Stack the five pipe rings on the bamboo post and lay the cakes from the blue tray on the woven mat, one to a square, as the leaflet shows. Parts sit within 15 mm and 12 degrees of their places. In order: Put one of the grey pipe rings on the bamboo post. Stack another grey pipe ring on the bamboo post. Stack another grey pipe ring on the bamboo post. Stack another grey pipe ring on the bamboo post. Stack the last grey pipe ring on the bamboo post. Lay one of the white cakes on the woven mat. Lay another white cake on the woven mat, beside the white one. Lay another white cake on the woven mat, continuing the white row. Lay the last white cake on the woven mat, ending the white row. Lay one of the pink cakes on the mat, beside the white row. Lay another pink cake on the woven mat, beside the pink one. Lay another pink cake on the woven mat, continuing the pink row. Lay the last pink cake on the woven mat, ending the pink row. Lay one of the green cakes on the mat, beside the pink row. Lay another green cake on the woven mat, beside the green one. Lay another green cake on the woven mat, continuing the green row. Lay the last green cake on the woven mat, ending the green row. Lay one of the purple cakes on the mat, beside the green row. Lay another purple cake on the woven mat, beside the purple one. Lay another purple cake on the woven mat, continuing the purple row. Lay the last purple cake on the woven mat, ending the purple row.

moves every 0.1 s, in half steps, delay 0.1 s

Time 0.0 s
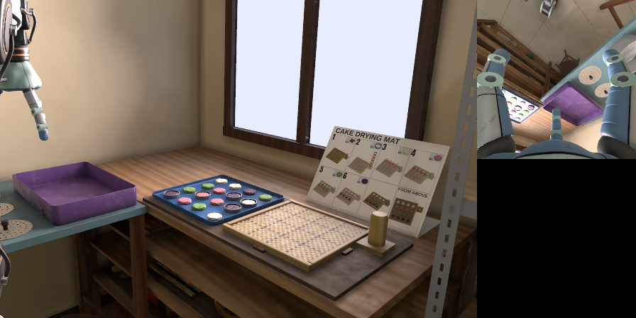C516 R379551476500600501418500557142t500418647i571541647m429541647e407498394

hold
R500496500
R500486500e499488499
R500474500e497472497
R500464500e494460497
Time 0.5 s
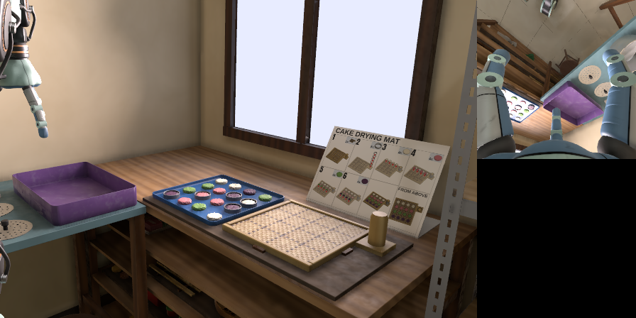C516 R379548475500600501417500556142t500418647i571541647m429541647e406495394

R500454500e496458499
R500448500e497460500
R501452501e497462500
R501456501e497460500
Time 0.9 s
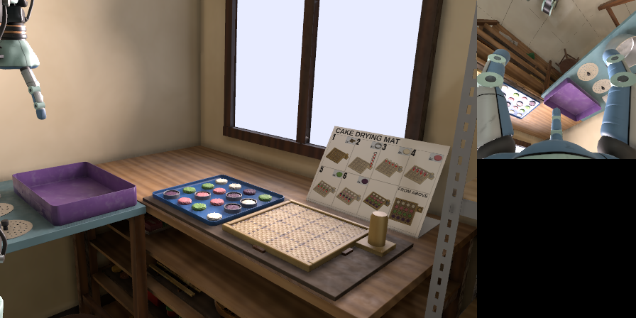C516 R379538475500600501417500556142t500418647i571541647m429541647e405489394

R500458500e499460499
R500462500e499460499
R500462500e499460499
R501458501e499458499
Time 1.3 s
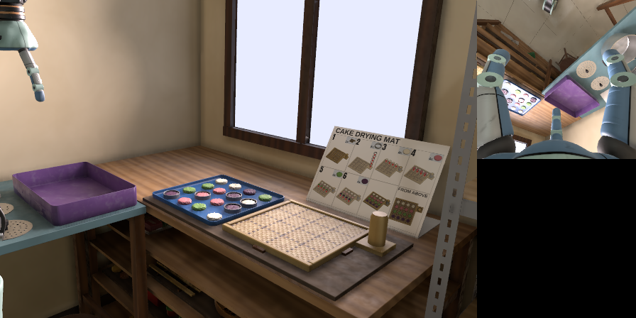C516 R379529475501600501418500557142t500418647i571541647m429541647e405480394

R501458501e499456499
R500460500501500499500e499454499
R499460501e497454497
R500460500e497454500
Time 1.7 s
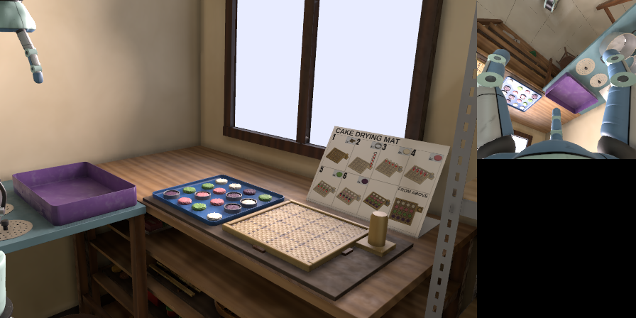C516 R379519476501600502417500556142t500418647i571541647m429541647e404468393

R501460501e496454499
R501466501e496454499
R500476500499500501500e494454497
R499490499e496472499
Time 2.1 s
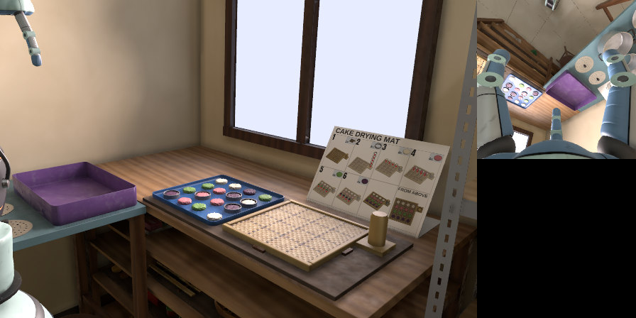C516 R379511476501600501417500556142t500418647i571541647m429541647e404458393

hold
hold
R496496493
hold
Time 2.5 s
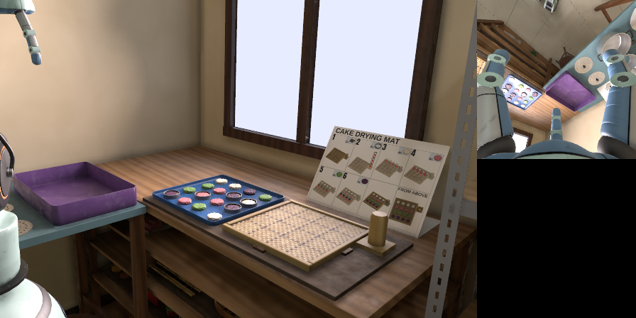C516 R379511475501600501417500556142t500418647i571541647m429541647e403456393

hold
B503501499
B509503497
B518507494
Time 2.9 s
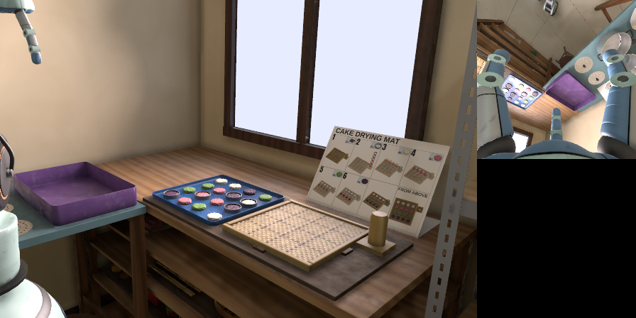C516 R379511476501600501418500557142t500418647i571541647m429541647e404456393

B528510490
B537513486
B545516484
B551519482
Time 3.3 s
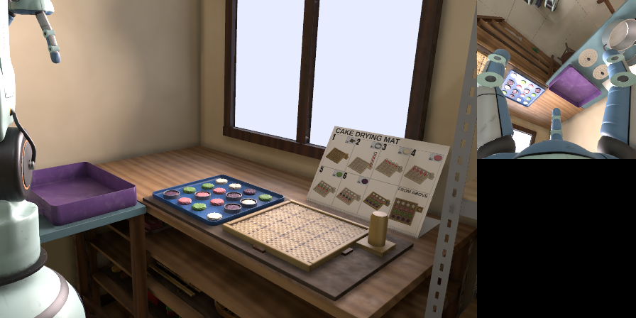C516 R386511490501600501420500559142t500418647i571541647m429541647e407456404

B557521480
B560521478
B562522478
B563522478
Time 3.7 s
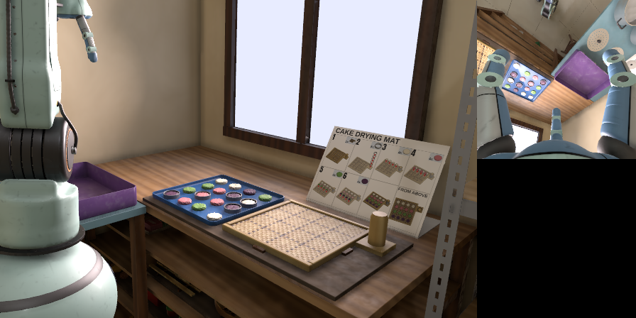C516 R399511517501600501423500564142t500418647i571541647m429541647e414456429

B562522478
B559521479
B555519480
B549517482
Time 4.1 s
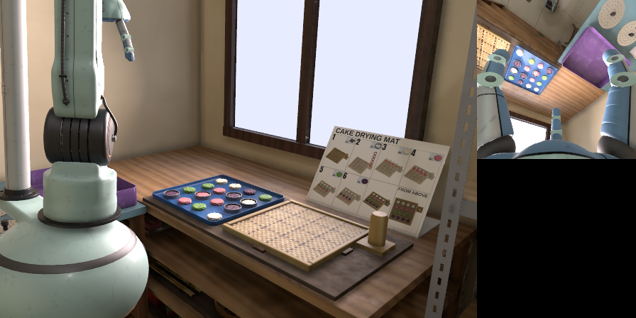C516 R415511545501600501428500569142t500418647i571541647m429541647e424456456

B543515484
B535513487
B527510490
B518507494
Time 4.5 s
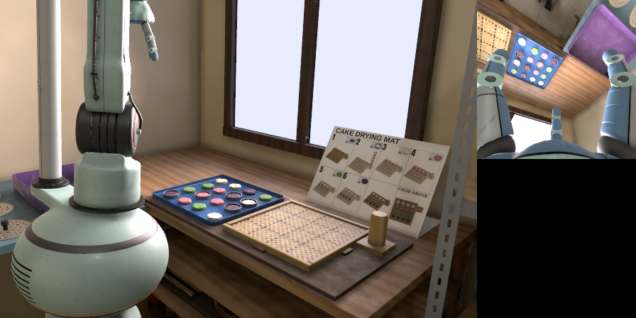C516 R427511563501600501431500572142t500418647i571541647m429541647e433456474

B508503497
hold
hold
hold
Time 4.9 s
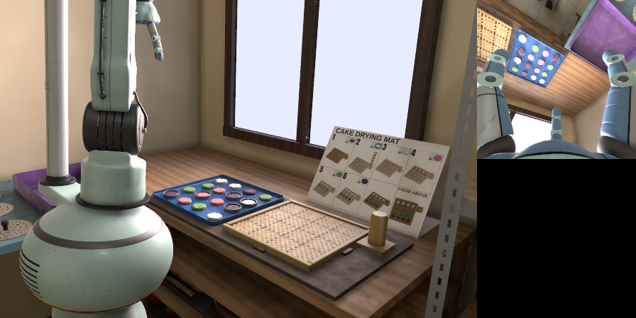C516 R429511565501600501432500573142t500418647i571541647m429541647e435457479

hold
hold
hold
hold
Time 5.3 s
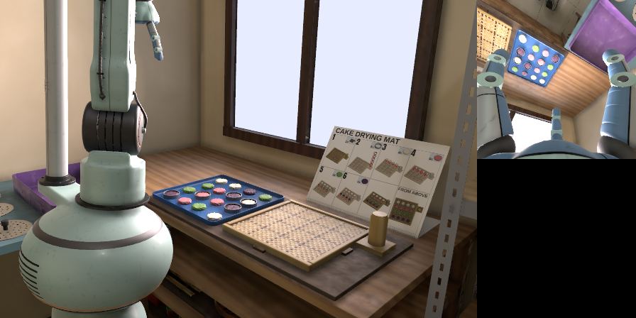C516 R429511565501600501432500573142t500418647i571541647m429541647e435456479

E496505
E481523
E463544
E454554
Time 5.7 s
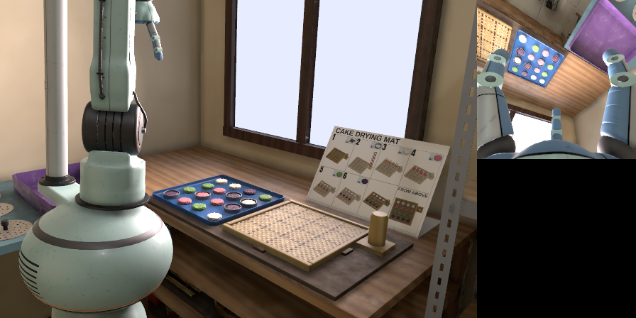C516 R429511565501600501432500573142t500418647i571541647m429541647e435456479

E463543
hold
hold
hold
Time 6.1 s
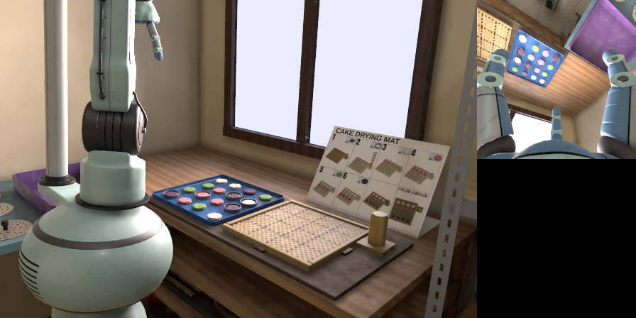C516 R429511565501600501432500573142t500418647i571541647m429541647e435456479

hold
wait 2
R508512501t500503500i497498500m503498500
R520528504500502500500t500512500i490494500m510494500
R536550508500506500500i490494500m510494500
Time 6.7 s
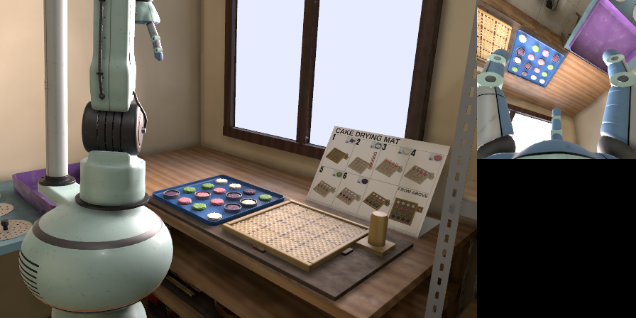C516 R430513565501600501432500573142t500420647i569540647m431540647e435456479

R551570512500508500500t500510500i491495500m509495500
R559582513500510500500t500507499i491495499m509495499
R564586512500510500500t500506500i491495500m509495500
R564588512501512498500t500505500i490495500m510495500
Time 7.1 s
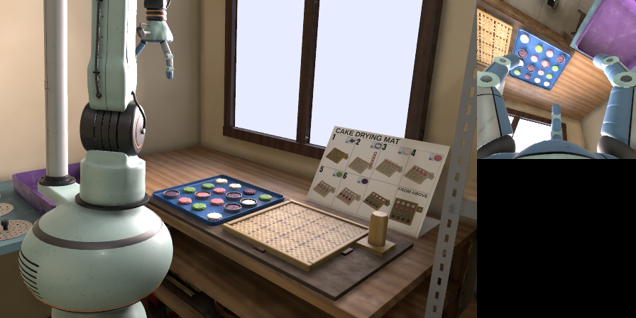C516 R442529568500600500437500577115t500433647i556532647m444532647e435457483

R564590512501514498500t500506500i490494500m510494500
R564590512501514498500t500507500i490494500m510494500
R566590513501516498500t500508500i490494500m510494500
R565588515501518498500t500508500i490494500m510494500
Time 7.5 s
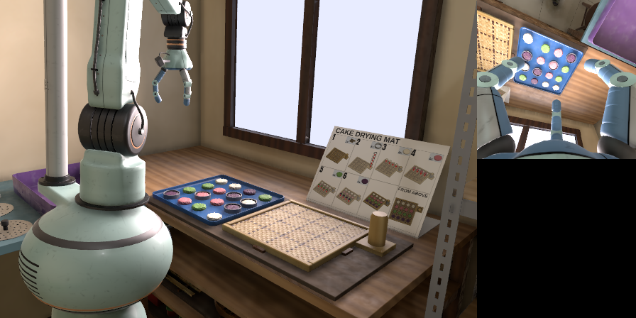C516 R454546570500600500444500583095t500440647i546527647m454527647e436457490

R565590515501518498500t500508500i496498500m504498500
R563590514501518498500t500508500i496498500m504498500
R564590512501518498500t500508500m502499500
R566590513503518499500t500501500i497498500m503498500
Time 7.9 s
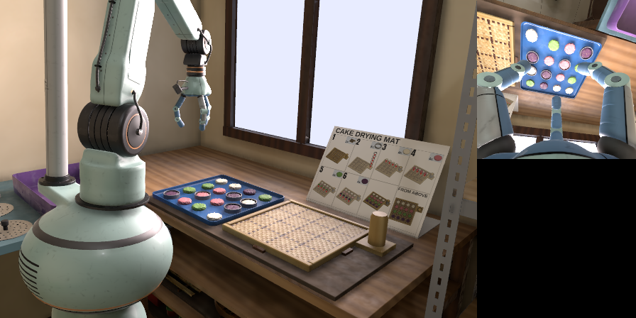C516 R470568574500600500457500590076t500451647i538522647m462522647e445462507

R565590515503518499500t500504499i492495498m508495498
R565592515501518498500t500501500i499499500m502499500
R563590514501516498500t500506499i495497499m505497499
R565590515501514498500t500504501i503502501m497502501
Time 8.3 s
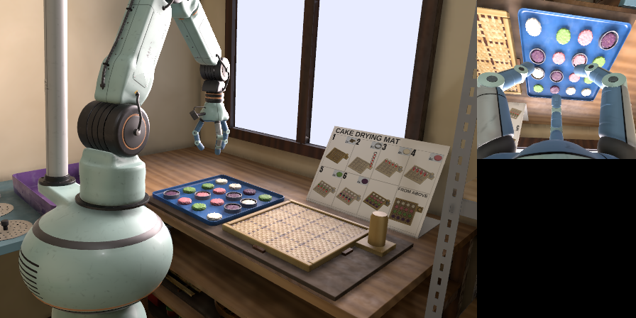C516 R484588577499600500469500595066t500454646i534519646m467519646e456471520

R566590513501514498500t500503500
R566590513501514498500
R567588516501512498500m498501500
R564584517501510498500
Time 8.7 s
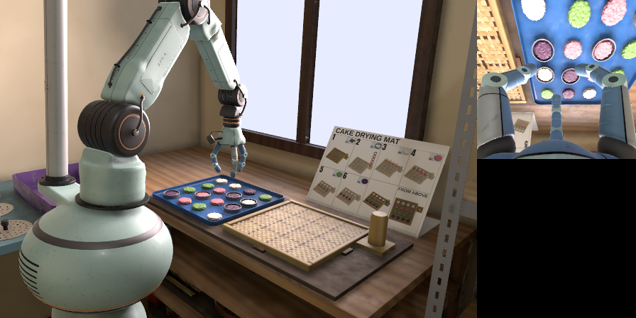C516 R497606579499600500478500598066t500458647i535520647m465520647e465480529

R561574515501508498500
R548554510
R529532507501502498500
R514514503
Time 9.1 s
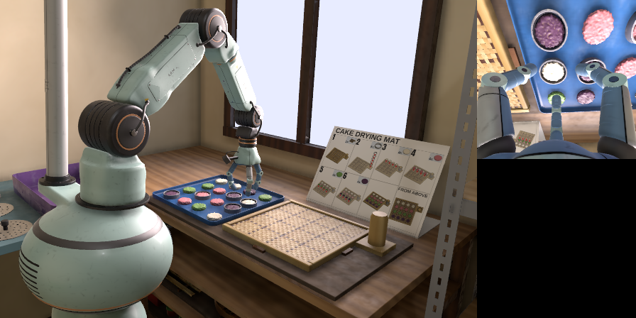C516 R509621582499600499484500599067t500458646i536521647m464521647e476494537

hold
hold
R500512500
R501526498
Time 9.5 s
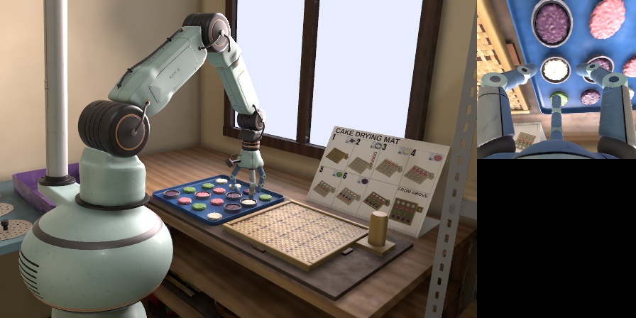C516 R511623583500600500484500599067t500458646i536521647m464521647e477496537

R501532498
R500530500
R500526500
R500516500
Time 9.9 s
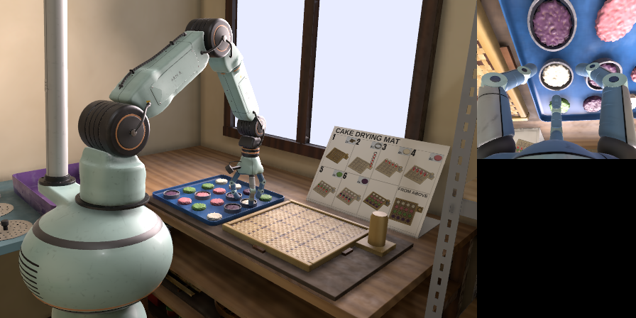C516 R511630582500600500484500599067t500458646i536521647m464521647e479500540

R500508500
hold
hold
Rt500506500i495497500m505497500
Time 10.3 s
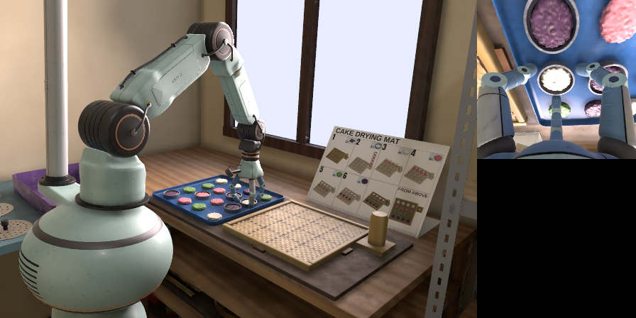C516 R511632582500600500484500599067t500458646i536521647m464521647e479501540

Rt500512500i489494500m510494500
Rt500512500i489494500m510494500
Rt500512500i489494500m511494500
Rt500502499i496497498m504498498
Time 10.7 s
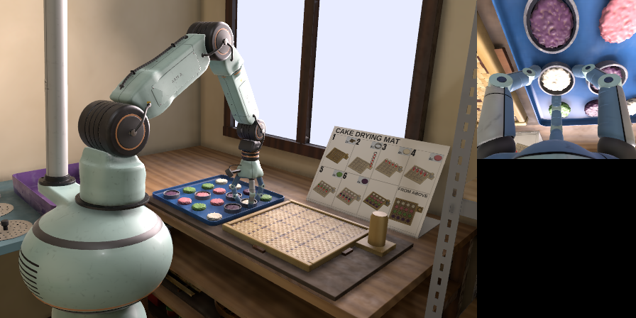C516 R511631582500600500484500599055t500466648i530518648m469518648e479501540

Rt500505497i491494496m509495496
R500500500t500508496i487492494m513493494
R500484500i488493495m512493496
R500468500i488494496m511494497
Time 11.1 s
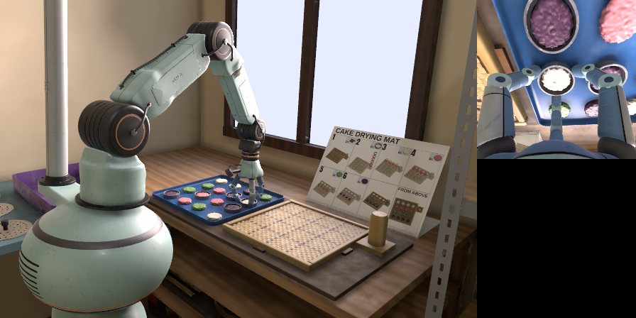C516 R511631582500600500484500599054t500465646i530517647m469517646e479501540

R500456500
R500452500
R500470500
R500492500
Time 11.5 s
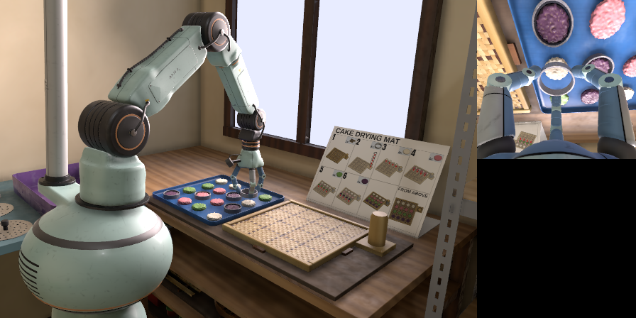C516 R511622582500600500484500599054t500465646i530517646m469517646e476495537

hold
hold
R510498491
R526498478500498500500
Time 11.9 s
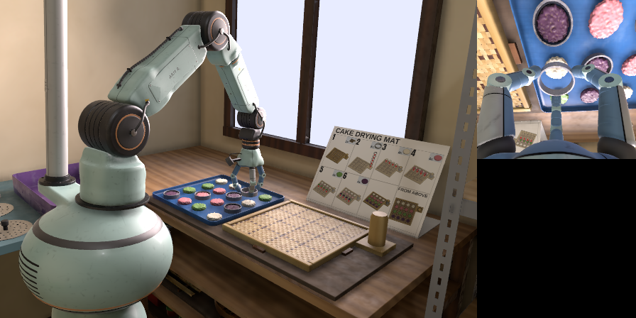C516 R512622582500600500484500599054t500465646i530517646m469517646e476495537

R548498461502494501500
R570496444502490501500
R581494435500488500500
R586492431500486500500
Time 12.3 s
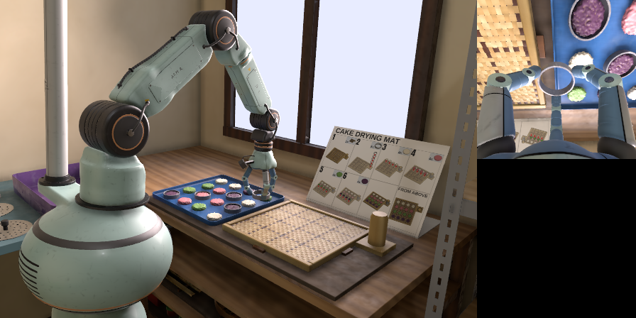C516 R524621572500600501479499598054t500465646i530517646m469517646e482494532

R586488431500484500500
R586484431499482497500
R585478432499480497500
R583474432500480500500
